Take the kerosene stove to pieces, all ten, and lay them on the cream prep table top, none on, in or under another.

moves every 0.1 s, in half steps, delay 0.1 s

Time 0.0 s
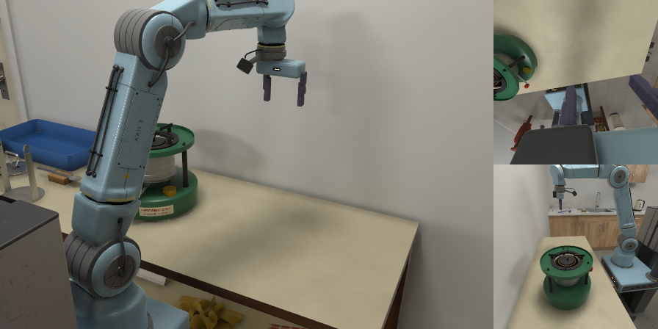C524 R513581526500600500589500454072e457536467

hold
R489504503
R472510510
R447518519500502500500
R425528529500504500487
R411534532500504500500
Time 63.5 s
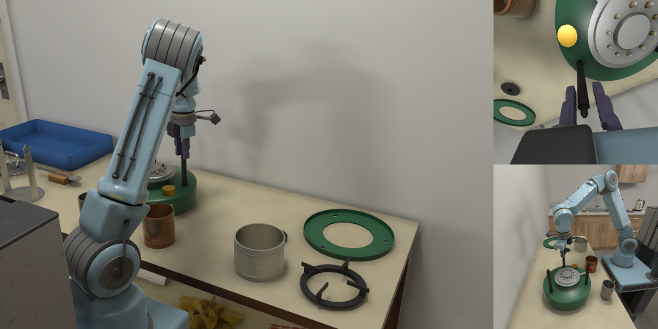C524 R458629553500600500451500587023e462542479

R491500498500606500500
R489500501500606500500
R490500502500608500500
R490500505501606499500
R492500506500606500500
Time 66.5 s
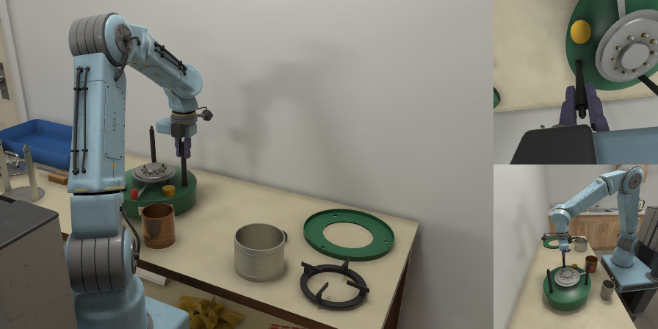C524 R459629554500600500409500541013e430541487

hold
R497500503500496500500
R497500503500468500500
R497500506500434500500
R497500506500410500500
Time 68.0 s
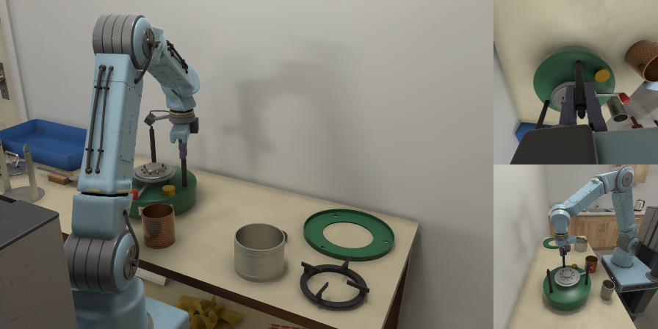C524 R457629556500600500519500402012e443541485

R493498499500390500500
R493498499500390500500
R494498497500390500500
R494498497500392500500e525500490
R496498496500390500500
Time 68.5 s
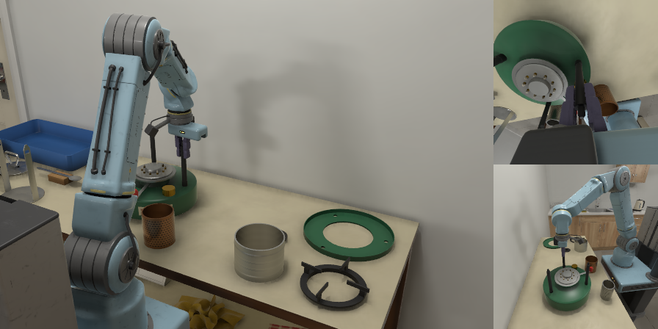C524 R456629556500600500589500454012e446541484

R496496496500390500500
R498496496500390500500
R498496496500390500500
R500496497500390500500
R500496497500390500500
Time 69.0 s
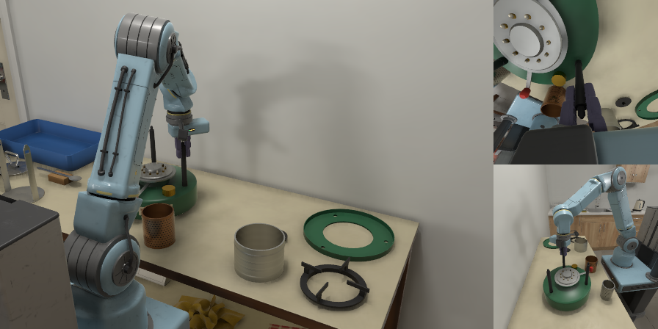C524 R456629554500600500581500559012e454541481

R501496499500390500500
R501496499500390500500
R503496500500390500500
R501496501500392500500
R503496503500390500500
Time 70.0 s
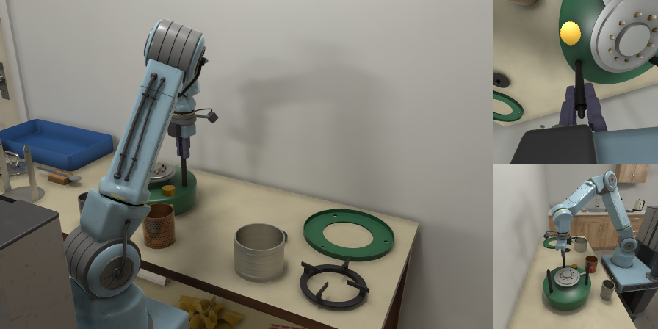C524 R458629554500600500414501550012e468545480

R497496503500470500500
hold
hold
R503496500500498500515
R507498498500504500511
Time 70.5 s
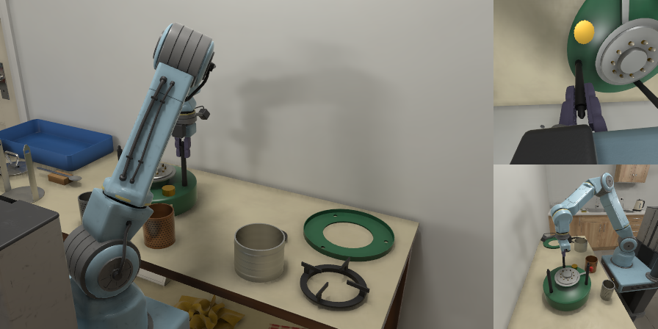C524 R459629554500600500405500531012e470546480

R504498496500534500500
R500502494500566500500
R494500492500588500500
R494500492500602500500
R493500493500606500500
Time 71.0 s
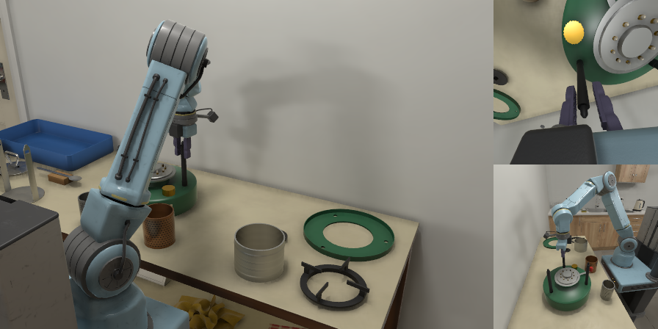C524 R459629553500600500434500575023e464543479

R490500496500608500500
R489500498500606500500
R489500501501606499500
R490500502501606499500
R490500505500608500500
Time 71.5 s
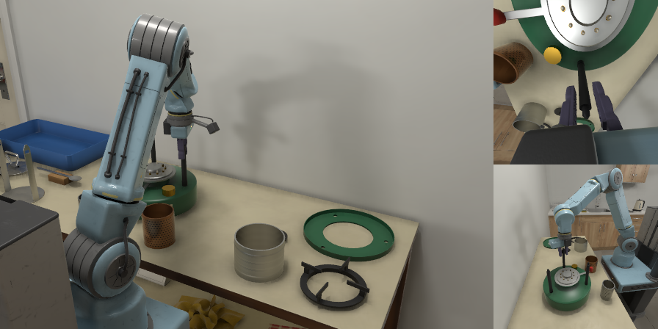C524 R456629553500600500529500596023e456541480

R492500506500606500500
R495500509500606500500
R495498509500606500500
R496500510500606500500
R498500511500606500500
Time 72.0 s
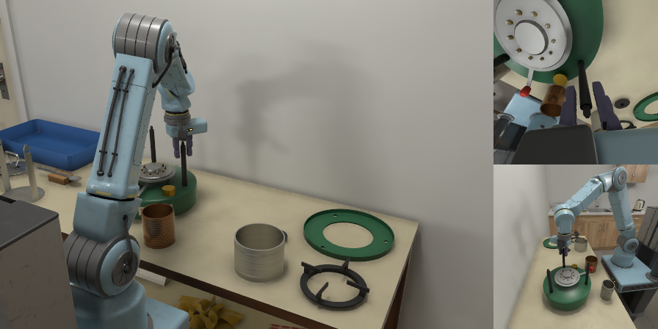C524 R454629554500600500596500527023e450540482

R501500511500606500500
R503500511500606500500
R505500510500608500500
R506500508499610501500
R507498507499612501500
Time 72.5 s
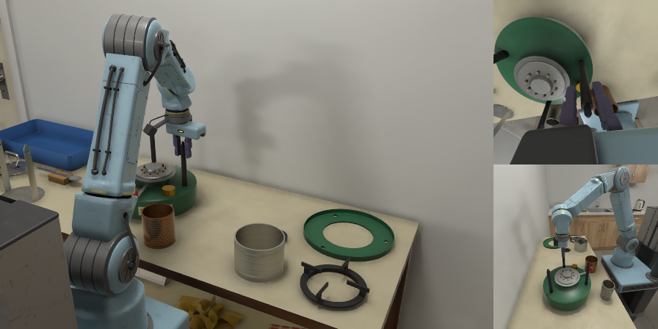C524 R455629557500600501574500432023e445541485

R509498505500610500500
R509500502500610500500
R511502499500612500500
R513502498500612500500
R511500497500610500500
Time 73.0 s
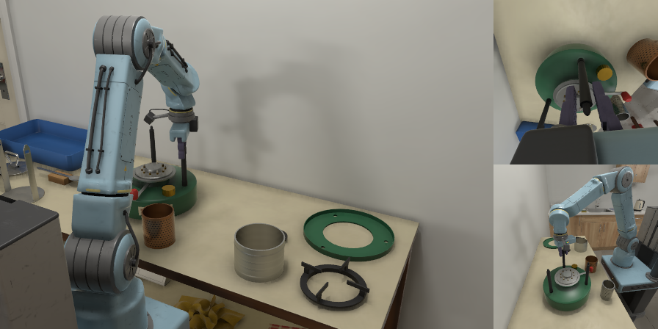C524 R457629558500600500488500401023e441541487

R510500492500612500500
R508500491500612500500e487498499
R505500491500610500500
R504500490500612500500
R502500489500610500500
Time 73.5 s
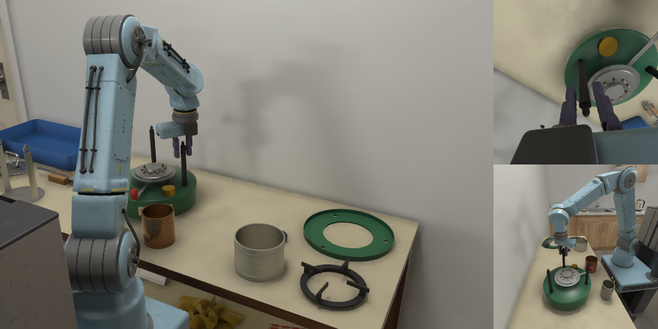C524 R460629556500600500404500471023e435541487

R501500490500600500500
R498500493500584500492
R494500497500548500500
R492500500500516500478
hold
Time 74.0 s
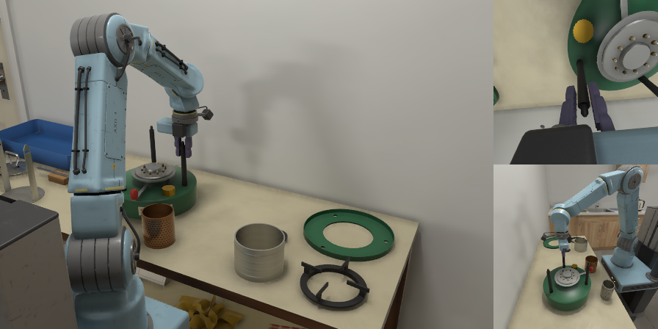C524 R459629554500600500409500541014e430541487

hold
hold
R499500501
hold
R499500501501494499500
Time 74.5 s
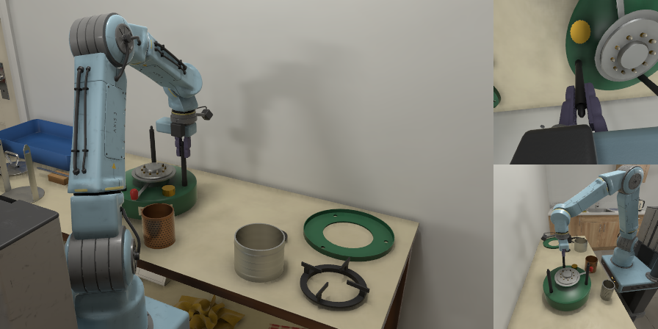C524 R459629554500600499409500541012e430541487

R499500501501466499500
R500500503500432500500
R499500504500406500500
R497500506500394500500
R497500506501390501500
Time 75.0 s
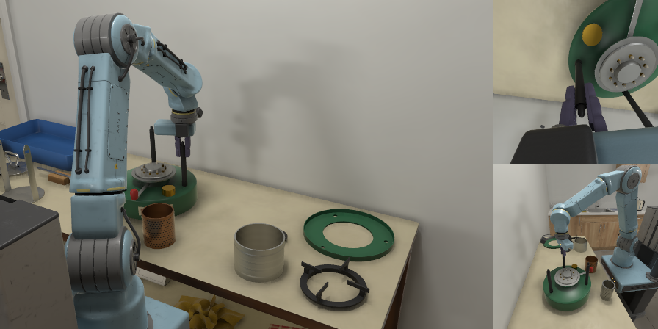C524 R459629555500600500401500487012e434541487

R496500504501392501500
R496500504500392500500
R493500505500390500500
R493500505501390501500
R493500502501388501500
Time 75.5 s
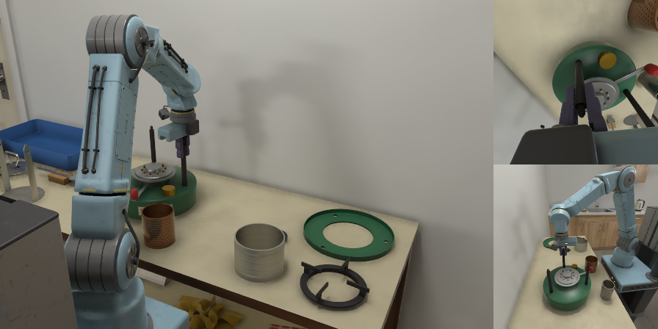C524 R458629556501600500460500408012e440541486

R492502500500388500500
R492502500500392500500
R493502499499394501500
R494502497499394501500
R494502497500394500500
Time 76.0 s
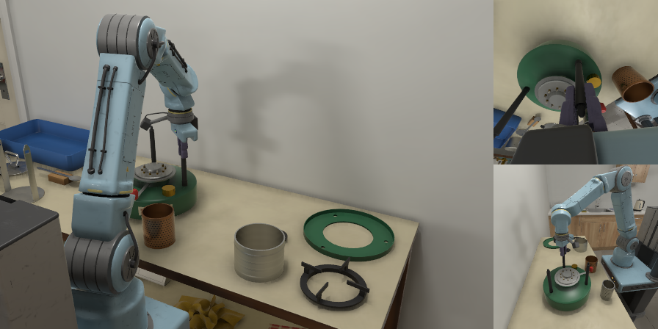C524 R456629556500600500558500419012e445541484

R496502496500392500500
R496502496499392501500
R496502496500394500500
R498502496500392500500
R498502496500394500500
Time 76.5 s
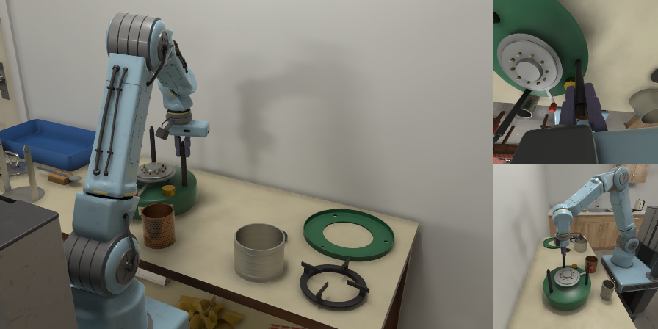C524 R456629555500600500600500506012e450540482

R500502497500394500500e528502493
R500502497500392500500
R501502499500392500500
R501500499500394500500
R503500500500394500500
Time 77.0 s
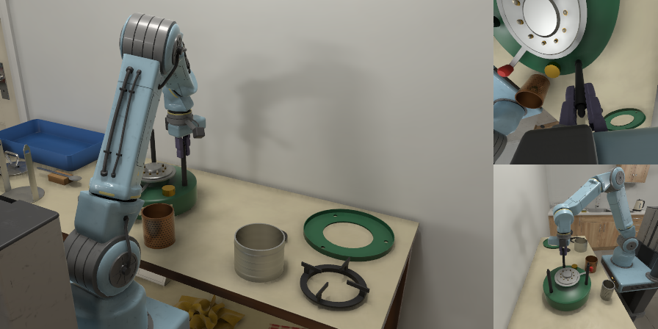C524 R457629554500600500548500588012e456541480

R503500500500392500500
R501500501500394500500
R503500503500394500500
R502500504500394500500
R502500504500394500500
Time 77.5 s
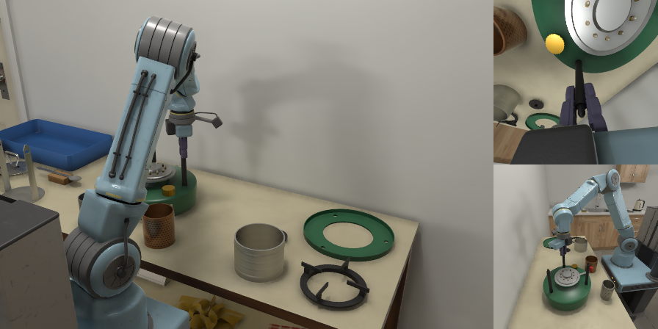C524 R458629554500600500452500587012e464543480

R502500504500400500500
R502500504500412500500
R500500503500442500500
R499500501500476500500
hold
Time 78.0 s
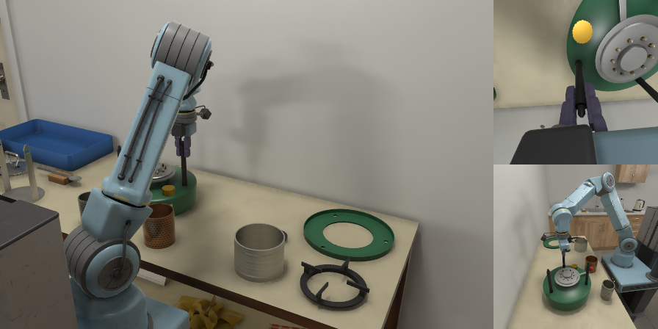C524 R459629554500600500406500533012e469545480

hold
R504502498501500501515
R507502498500506500510
R505502494500534500500
R498502493500566500500
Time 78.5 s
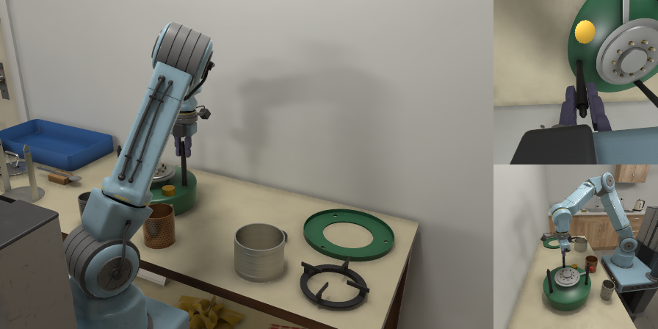C524 R459629554500600500405500532020e469545480

R494500492501590499500
R493500493500602500500
R491498495500606500500
R491500498500608500500
R490500499500606500500
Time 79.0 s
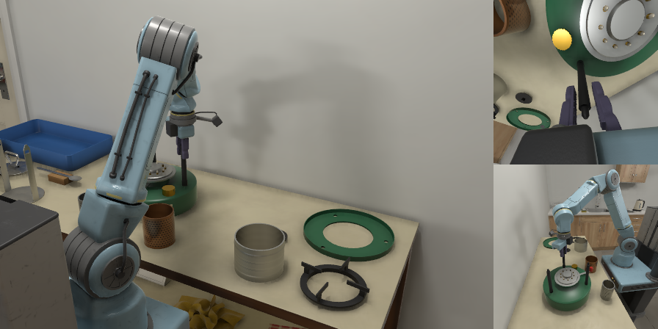C524 R458629553500600500469500595022e460542479

R490500499500606500500
R490500502500608500500
R490500505500608500500
R490500508500606500500
R493500507499606499500
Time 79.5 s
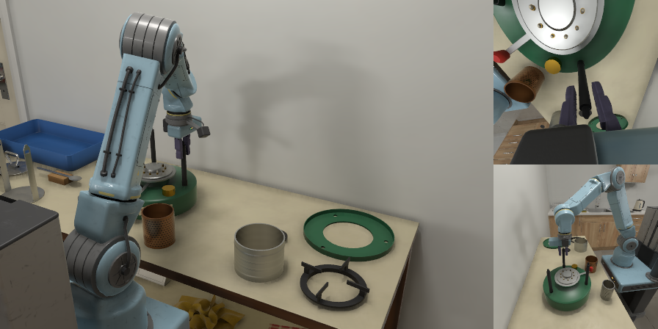C524 R456629553499600500556500583022e454540480

R495500509499606499500
R496502510500606500500
R499500510500606500500
R502500510500606500500
R502500510500606500500e489504509
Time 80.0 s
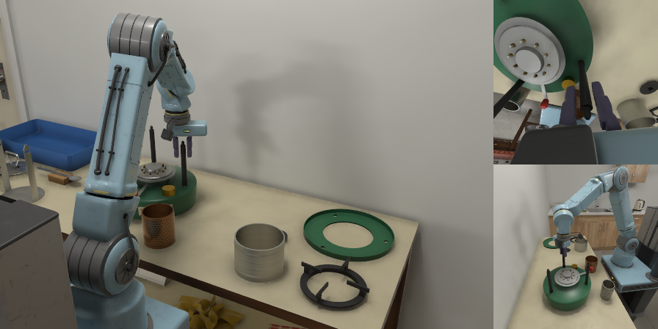C524 R454629556499600500599501487022e447540483

R505500510500608500500
R508500510500610500500
R507500507500610500500
R510500504500612500500
R510500501499610501500
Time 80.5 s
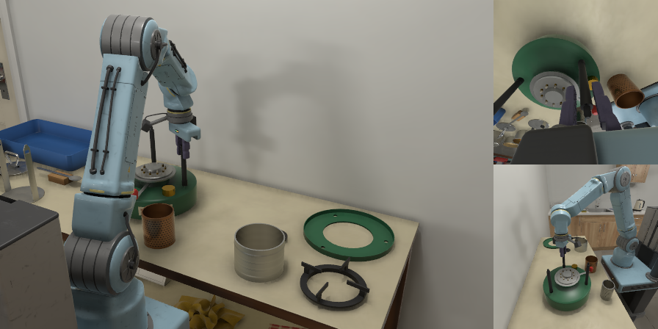C524 R456629558500600501540501408022e443541486

R510500501499612501500
R510500498500612500500
R510500495500612500500
R510500495500612500500
R508500494500612500500
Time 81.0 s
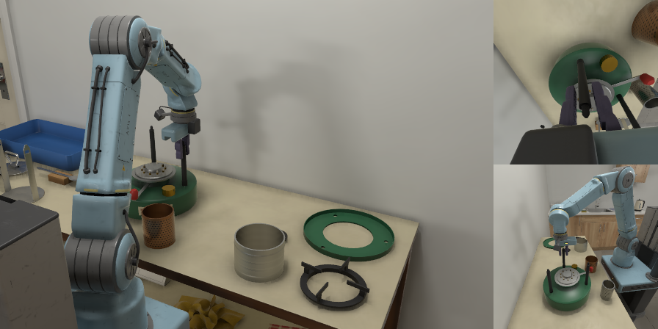C524 R458629557500600500448500415022e439541487

R507500490500612500500
R505500488500612500500
R501500490500608500500
R500500492500598500500
R500500492500582500492
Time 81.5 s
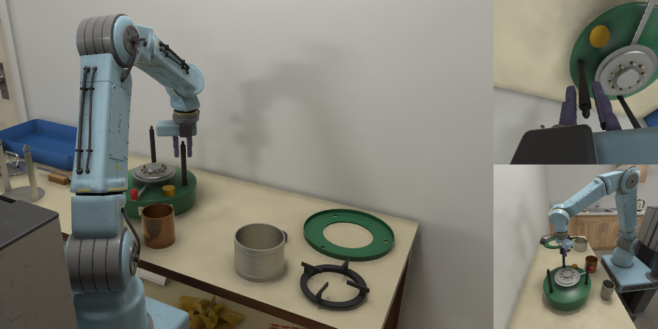C524 R460629555500600500401500512022e432541487

R494502497500548500500
R490500502500518500481
R496500502
hold
hold
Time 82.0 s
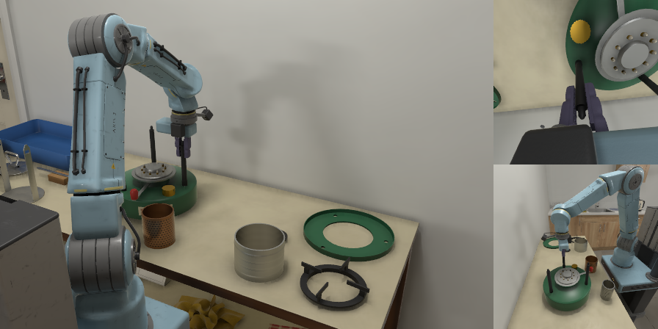C524 R459629554500600500409500541013e430542487

R499500501500494500500
R499500501500464500500
R499500504500432500500
R500500506500410500500
R499500507500398500500
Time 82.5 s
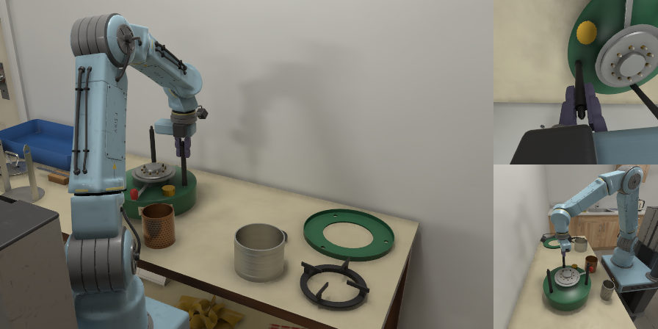C524 R459629555500600500400500508012e433541487

R497500506500392500500
R496500507500388500500
R495500506500388500500
R493500505500388500500
R493500505500388500500
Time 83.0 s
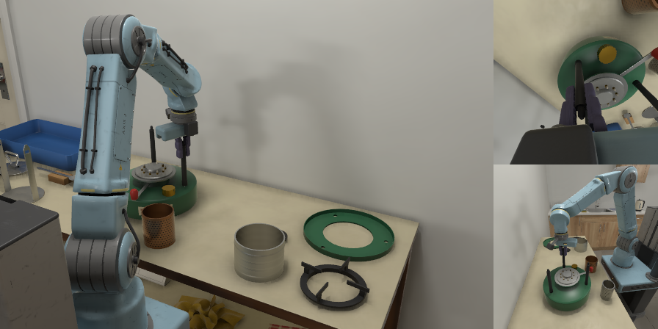C524 R458629556500600500434500425012e437541486

R492500503500390500500
R493500502500390500500
R494500500500392500500
R493500499500394500500e525498493
R493500499500394500500
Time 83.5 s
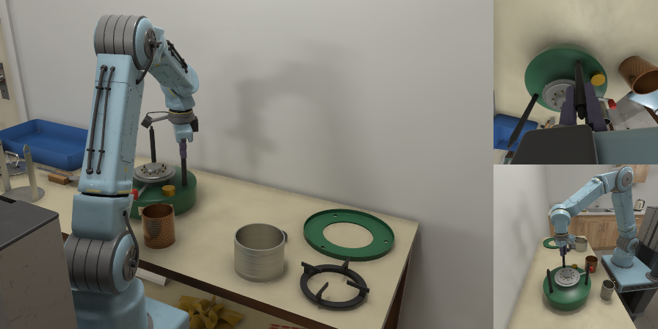C524 R457629556500600500541500409012e444541485

R494500497500392500500
R494500497500394500500
R496500496500392500500
R496500496500392500500
R498500496500392500500
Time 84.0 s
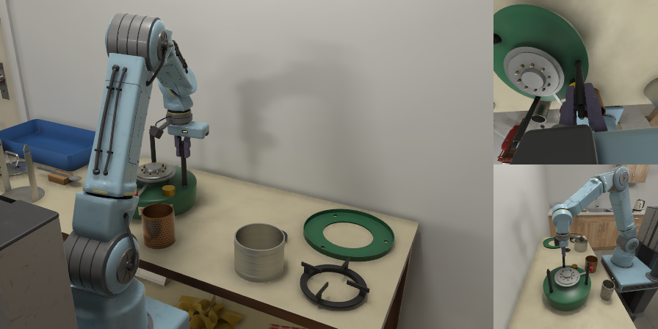C524 R456629555500600500597500476012e448540483

R498500496500394500500
R500500497500392500500
R500500497500392500500
R501500499500394500500
R501500499500394500500
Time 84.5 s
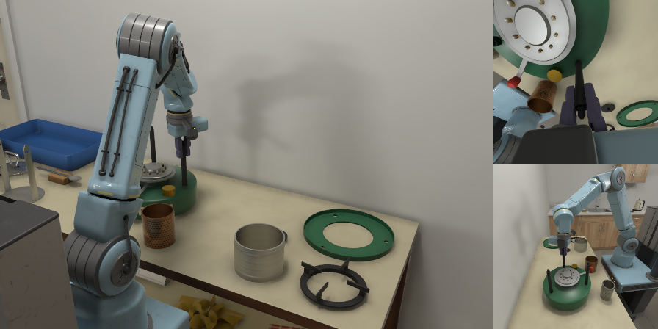C524 R456629554500600500572500570012e454541481

R503500500500392500500
R503500500500392500500
R503500503500394500500
R503500503500394500500
R502500504500394500500
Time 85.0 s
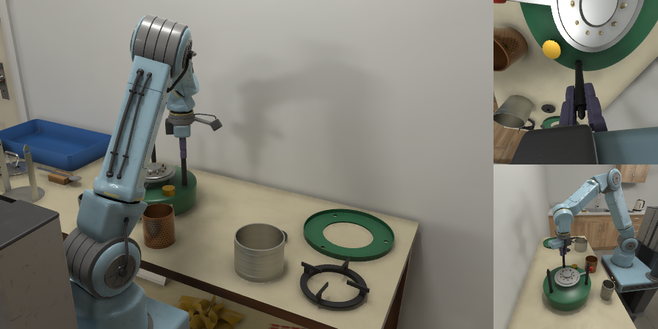C524 R458629554500600500470500595012e462542480

R502500504500394500500
R500500506500400500500e534514501
R500500506500412500500
R500500503501440501500
R500500503500476503500
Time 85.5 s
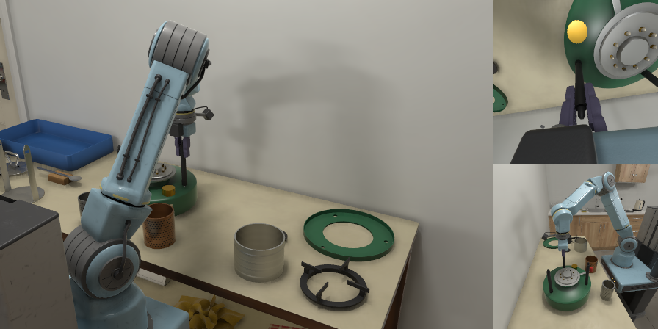C524 R458629554501600500407501536012e469545480

R499500501
hold
R500500500501500501514
R501500499501500501511
R506500497
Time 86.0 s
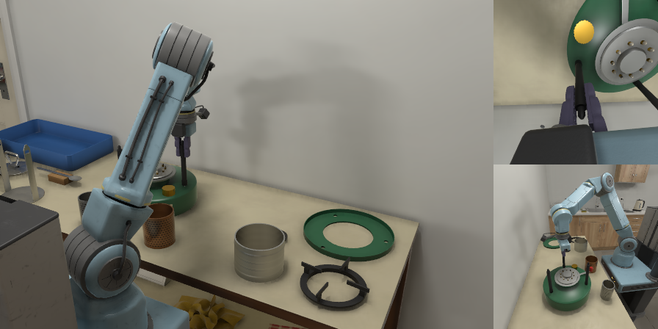C524 R458629555500600500405500531015e469546480

R508500494496520502500
R504498493490546505500
R495498493486566509500
R494498495482576514500
R494498495481584521500
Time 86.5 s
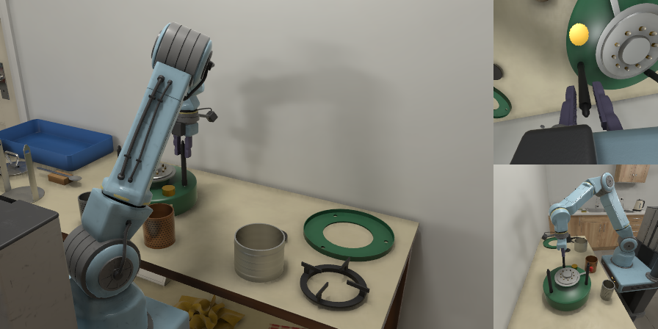C524 R459628553494600493423500563023e469546482

R493498496483588525500
R491498495486592530500
R490498499490594534500
R490496499496592537500
R490496502503592538500
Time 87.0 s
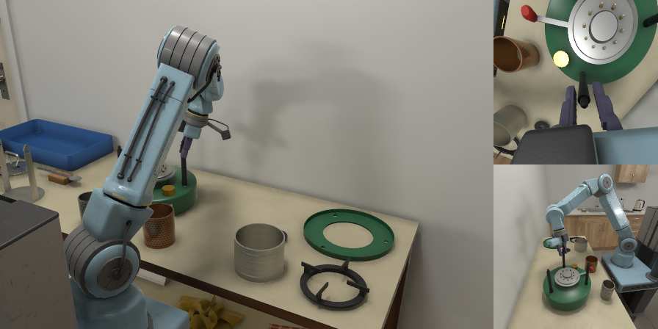C524 R456628552461592499497500600023e473546477

R492496503510588534500
R492498503514582532500e502480442
R492498506518572527500e513488441
R497498506518566522500e529498442
R499498504513550515492
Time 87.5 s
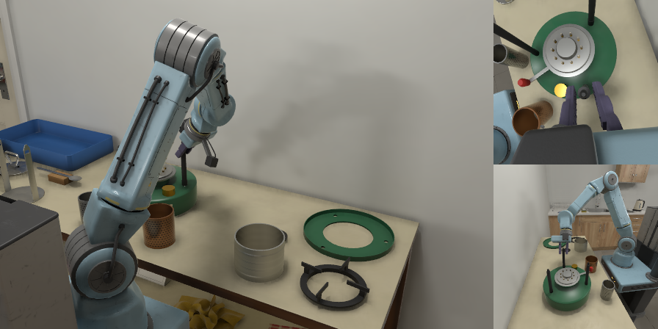C524 R454627554451575545568500574023e475542462

R504498504507522507500e523504481
R505500507503504500477
hold
hold
hold
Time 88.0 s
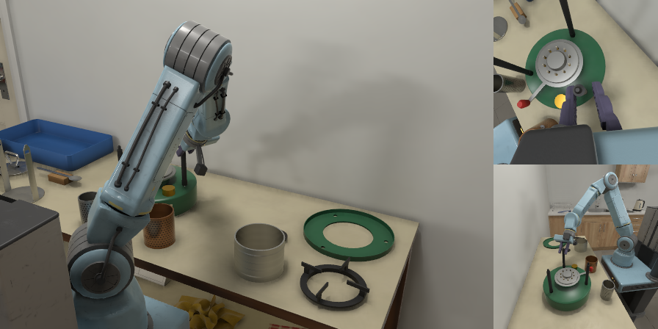C524 R455627555456571556579500562020e478542460

hold
hold
hold
hold
R499500499499494501500
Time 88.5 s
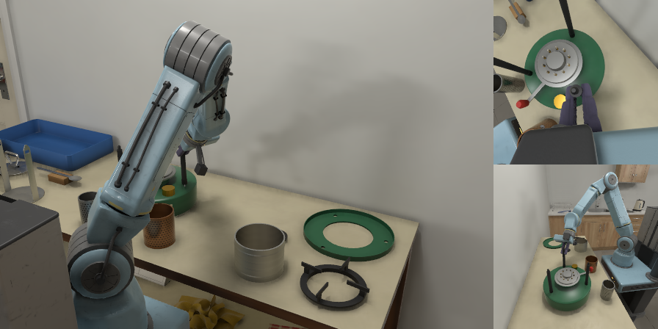C524 R455627555457571556579499562007e478542460

R501498499499486501500
R501496499499480501500
R501494499500478500500
R501496499500482500500
hold
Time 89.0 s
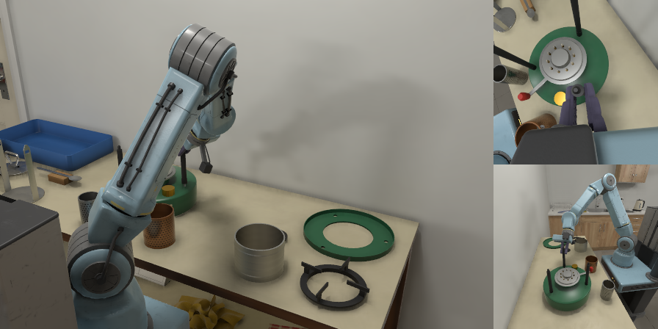C524 R455626554449571549570500572012e480544462

R501500499500498500500
hold
R501500501
R501488501
R500464500
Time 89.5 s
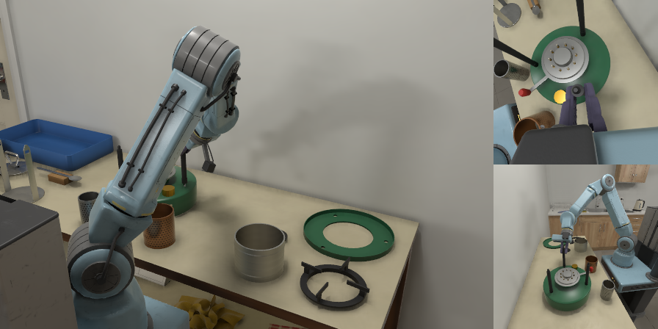C524 R455626554447571547567500575012e482545462

R499450499
R499450499
R499462499
R499482499
hold
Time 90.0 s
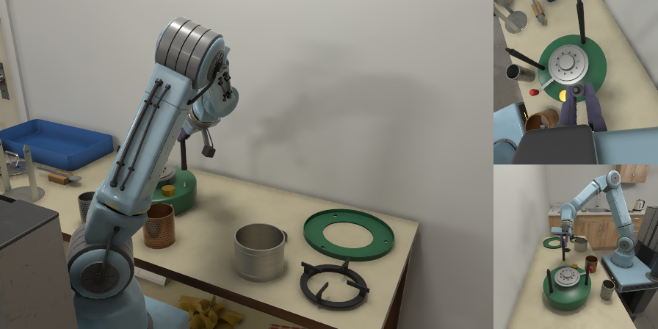C524 R455615554448571547567500574012e474540458

hold
hold
R521490492494508495500
R543482482487516485500
R564484472473526476500
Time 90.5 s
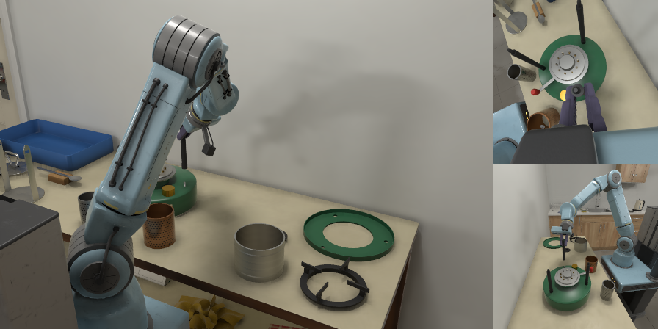C524 R457614554449572547568501573012e473539458

R578498465465536470500
R580518462460540469500
R573534464456540471500
R564546469452540475500
R554550471452540478500
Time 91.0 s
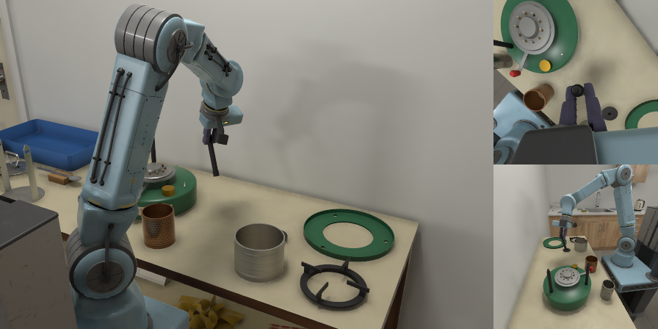C524 R476616545483594530588501548012e460535459

R547552472451540482500
R541554473448540485500
R540558474447542490500
R537560474449540494500
R531562475448540498500
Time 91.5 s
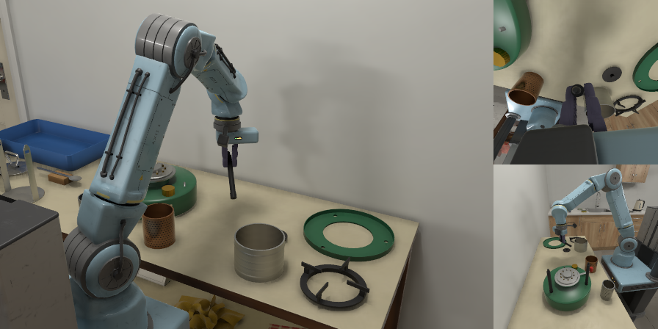C524 R490631536500599483600501507012e467544479

R527564476446542502500
R524570476448542507500
R525576479450542511500
R523582481455540513500
R523588483464538513500
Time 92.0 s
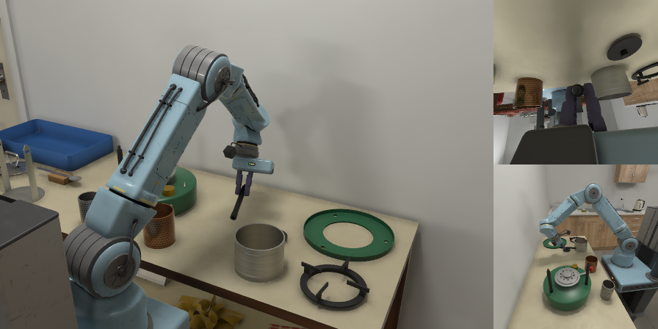C524 R497650530480580443595500468012e482565500

R519580488479524508500
R514564494494510503500e535550515
R506538497500502500500
R503518497
hold
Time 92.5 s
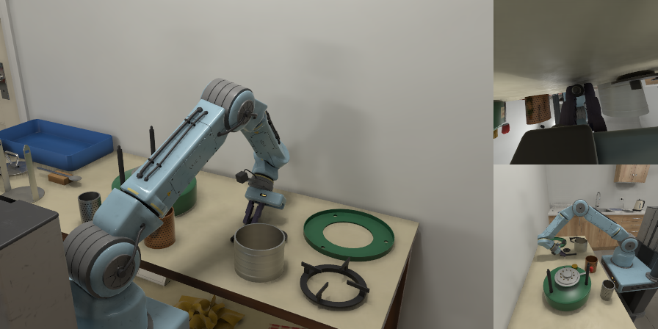C524 R501667527467570437589500454012e489577505

hold
R496500502500500500514
R492498503500500500510
hold
hold
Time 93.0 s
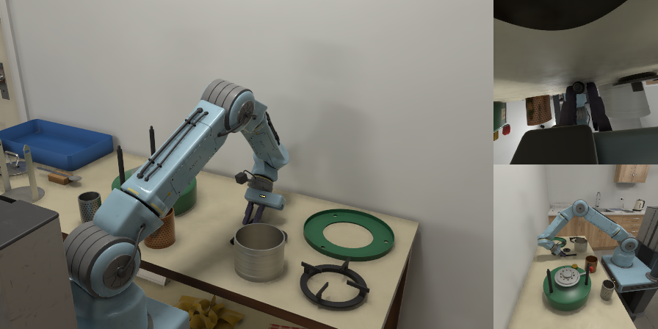C524 R500667528467570437589500454021e489577505

hold
hold
hold
R500482500
R496460502501504499500
